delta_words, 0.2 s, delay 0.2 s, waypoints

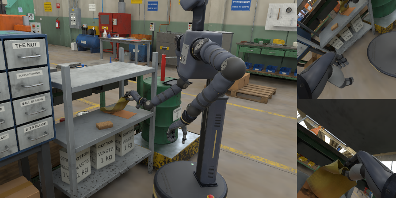R -165 613 1883, -76 39 52, -32 -92 22, 1, tips 15 37 125, 22 54 126, 4 52 126, -13 49 122, -28 49 110. L 185 623 1197, 7 99 -7, 74 -10 -66, 44, tips 15 -17 124, 21 -76 125, 4 -76 125, -12 -77 122, -28 -79 109. Camera 1375, 1 31 95, 100 -4 0

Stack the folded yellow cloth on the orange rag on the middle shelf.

R right 50 down 60 near 30 tipnear 8 ccw 2 tipright 12 close 1t501515495i499490496m500495497r500498499l500500500 L left 1 down 1 close 1t500500500l500500500
